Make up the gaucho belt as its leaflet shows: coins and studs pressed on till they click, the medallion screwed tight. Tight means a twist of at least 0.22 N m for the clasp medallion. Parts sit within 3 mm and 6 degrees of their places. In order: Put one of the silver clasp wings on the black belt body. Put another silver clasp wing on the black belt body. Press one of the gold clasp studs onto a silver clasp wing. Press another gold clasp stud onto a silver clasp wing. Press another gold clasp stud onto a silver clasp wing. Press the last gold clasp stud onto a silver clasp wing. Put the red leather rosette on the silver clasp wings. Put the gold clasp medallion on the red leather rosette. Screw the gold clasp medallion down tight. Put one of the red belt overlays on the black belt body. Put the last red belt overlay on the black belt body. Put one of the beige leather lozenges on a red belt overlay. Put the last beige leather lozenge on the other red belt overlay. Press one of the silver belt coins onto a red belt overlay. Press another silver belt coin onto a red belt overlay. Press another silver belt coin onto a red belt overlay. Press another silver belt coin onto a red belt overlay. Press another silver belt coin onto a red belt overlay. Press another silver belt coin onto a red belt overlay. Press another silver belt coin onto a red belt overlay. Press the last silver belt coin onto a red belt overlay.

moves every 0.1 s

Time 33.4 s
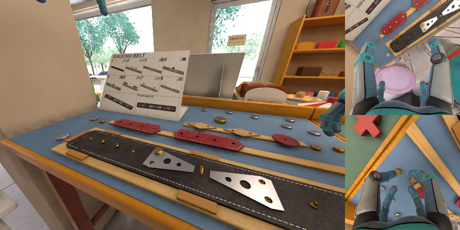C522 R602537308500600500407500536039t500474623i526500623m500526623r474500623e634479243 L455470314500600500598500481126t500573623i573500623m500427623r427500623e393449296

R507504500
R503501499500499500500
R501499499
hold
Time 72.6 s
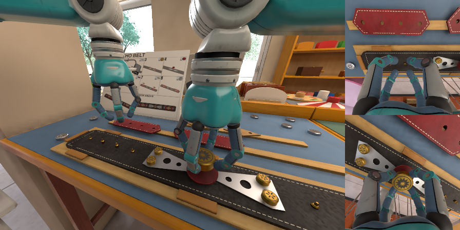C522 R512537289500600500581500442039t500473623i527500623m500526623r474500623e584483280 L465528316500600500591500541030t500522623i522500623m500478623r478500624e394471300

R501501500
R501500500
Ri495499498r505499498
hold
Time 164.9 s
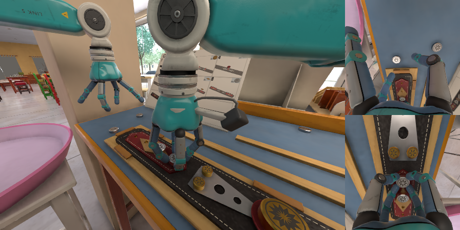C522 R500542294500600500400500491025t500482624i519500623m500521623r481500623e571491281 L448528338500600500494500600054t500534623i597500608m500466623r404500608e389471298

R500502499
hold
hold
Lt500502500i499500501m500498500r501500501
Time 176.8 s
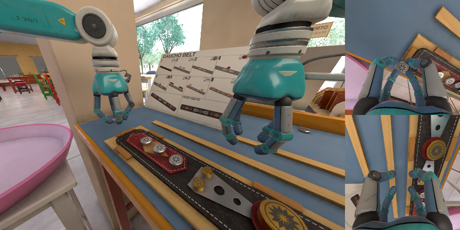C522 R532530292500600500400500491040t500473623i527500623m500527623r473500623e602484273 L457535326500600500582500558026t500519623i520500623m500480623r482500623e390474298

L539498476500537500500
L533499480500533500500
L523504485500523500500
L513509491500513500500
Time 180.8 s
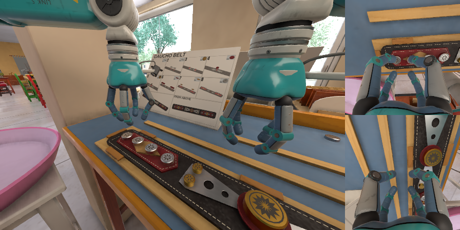C522 R532529292500600500400500491040t500473623i527500623m500527623r473500623e601484273 L472529316500600500600500509040t500527623i526500623m500473623r474500623e401473304

L501499500 B495497456
R501499500 B494495451
B494494444
L500498499 B493492437
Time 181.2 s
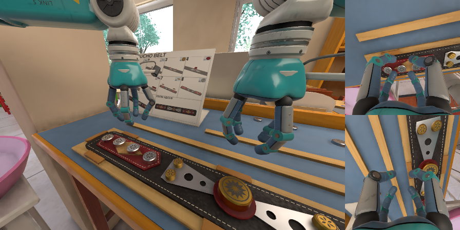C522 R532529292500600500400500491040t500473623i527500623m500527623r473500623e601485276 L473529316500600500600500509040t500527623i526500623m500473623r474500623e400473302

B492491431
B491489426
B490486422
R501499499 B489484417
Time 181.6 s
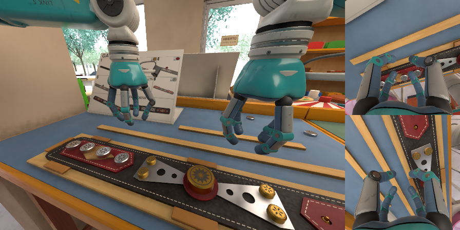C522 R532529292500600500400500491040t500473623i527500623m500527623r473500623e600484276 L473529316500600500600500509040t500527623i526500623m500473623r474500623e399473302

L501498499 B488482411
B487480408
B487477403
B488474397
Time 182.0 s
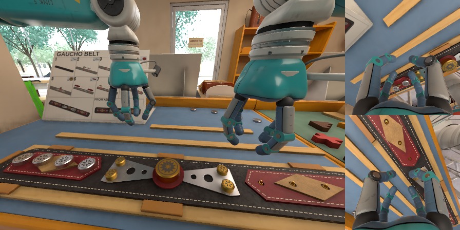C522 R533530292500600500400500491040t500473623i527500623m500527623r473500623e600485277 L473529316500600500600500509040t500527623i526500623m500473623r474500623e399473302

B488472394
R501498500 L501499500 B489469393
B490467391
B492464388
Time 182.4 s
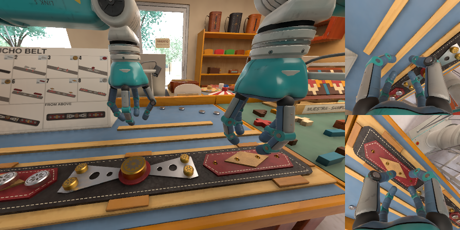C522 R533529292500600500400500491040t500473623i527500623m500527623r473500623e600484277 L473529316500600500600500509040t500527623i526500623m500473623r474500623e399473301

B494462388
B496459393
B497456405
B498453415
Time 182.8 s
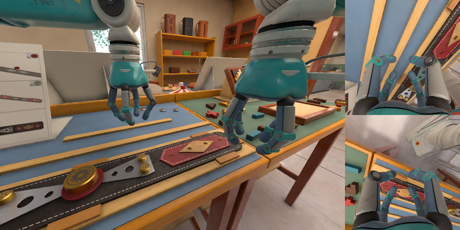C522 R533529292500600500400500491040t500473623i527500623m500527623r473500623e600485277 L473529316500600500600500509040t500527623i526500623m500473623r474500623e399473301

B498450429
B497447441
B496446435
B496444425
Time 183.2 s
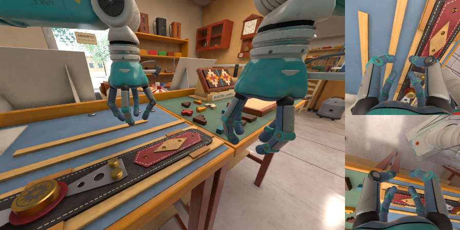C522 R533529292500600501400500491040t500473623i527500623m500527623r473500623e601485277 L473529316500600500600500509040t500527623i526500623m500473623r474500623e400473302

B497442435
B498441449
B498438468
L498498499 B498435485
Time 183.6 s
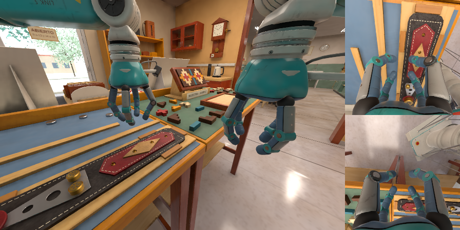C522 R533530292500600500400500491040t500473623i527500623m500527623r473500623e602484272 L473529316500600500600500509040t500527623i526500623m500473623r474500623e403473305

R498498499 B497435476
B496436461
B498434475
B499433493
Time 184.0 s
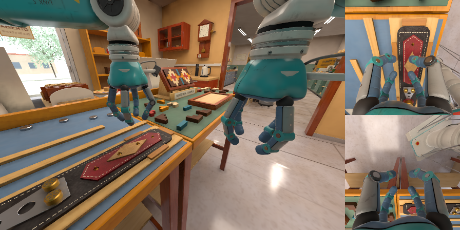C522 R533530292500600500400500491040t500473623i527500623m500527623r473500623e601484274 L473529316500600500600500509040t500527623i526500623m500473623r474500623e400473302

hold
hold
R498498498 L499498497
hold
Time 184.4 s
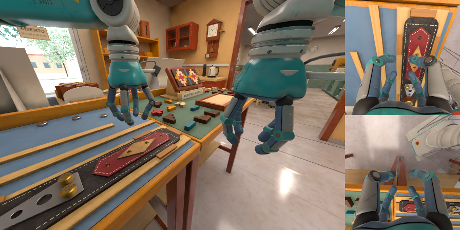C522 R532529292500600500400500491040t500473623i527500623m500527623r473500623e602484274 L473529316500600500600500509040t500527623i526500623m500473623r474500623e402473304

hold
R502499499
hold
hold
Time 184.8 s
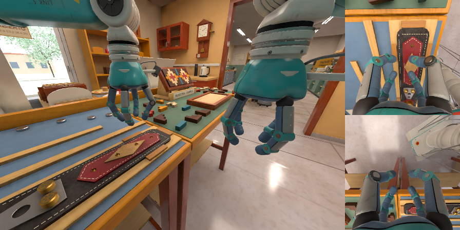C522 R533530292500600500400500491040t500473623i527500623m500527623r473500623e602484272 L473529316500600500600500509040t500527623i526500623m500473623r474500623e402473304

hold
hold
L494500508500496500500t500505500i505500500m500495500r495500500 B501501492
R503500500 L490502520500492500500
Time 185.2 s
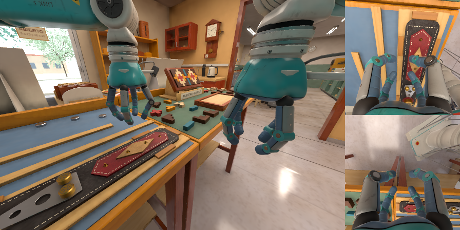C522 R533529292500600501400500491040t500473623i527500623m500527623r473500623e602485272 L471530318500600500599500513044t500529623i528500623m500472623r472500623e401473305

R501499500500501500500 L479504532500488500500m500496500
R502499499 L475504542500485500500
R501497496 L469502540501482500500
R498498498 L465504540501481500500
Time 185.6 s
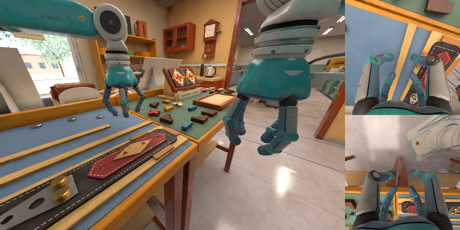C522 R533529292500600500400500492040t500473623i527500623m500527623r473500623e602484273 L462531333500600500595500532049t500531623i531500623m500469623r469500623e396474302

R497499501500499500500 L464506542500481500500
R498499501 L465506542500481500500
L466503543501481500500
L468502542501482500500
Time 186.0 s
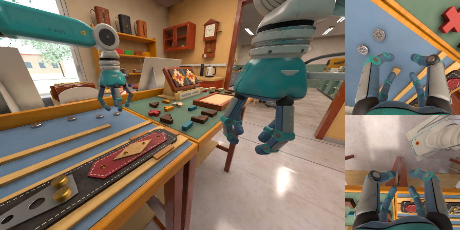C522 R532529292500600500400500491040t500473623i527500623m500527623r473500623e602484273 L446534351500600500582500558049t500531623i531500623m500469623r469500623e394475301

R501499500 L472502539501484501500
L476502534501486501500
L484504522501490500500
L490506511501495500500
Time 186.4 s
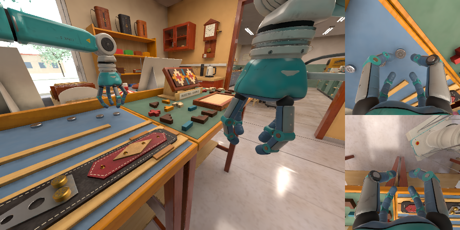C522 R533529292500600500400500491040t500473623i527500623m500527623r473500623e602484273 L436537366500600500567500574049t500531623i531500623m500469623r469500623e399477303

L495505504500498500500
L498502502
hold
hold
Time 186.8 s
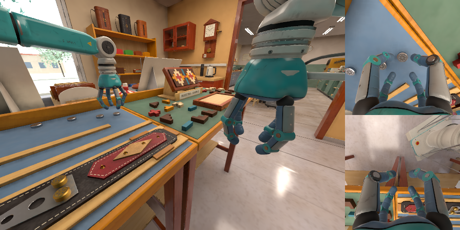C522 R533529292500600500400500491040t500473623i527500623m500527623r473500623e602484273 L435538367500600500567500574049t500531623i531500623m500469623r469500623e400478303

hold
L499508501t500496500i495500500m500506500r505500500
L500518503
L500520502i495500500r505500500
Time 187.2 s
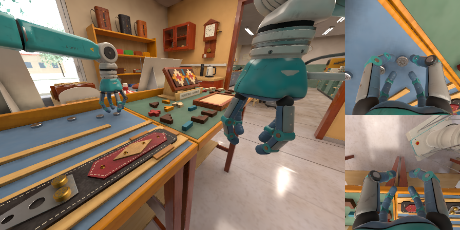C522 R533529292500600500400500491040t500473623i527500623m500527623r473500623e602484273 L435542368500600500567500574043t500529623i529500623m500472623r471500623e402480304

L500515501t500496501i494500500m500506500r505500500
L500509500t500496501i495500500m500506500r505500500
L500504499t500496500i494500500m500506500r505500500
Lt500494500i494500500m500506500r505500500
